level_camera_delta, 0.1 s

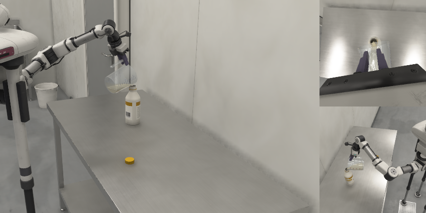R -177 524 2051, 33 89 33, 72 -1 -70, 22. Camera 899, 1 35 94, 100 -3 0

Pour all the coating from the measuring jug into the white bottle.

R501499501500500500478
